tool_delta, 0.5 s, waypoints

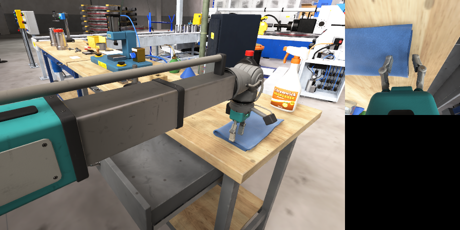R 215 345 545, 4 100 4, -73 6 -68, 40. Camera 1277, 1 45 89, 100 -2 0

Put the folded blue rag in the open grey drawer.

R500501517
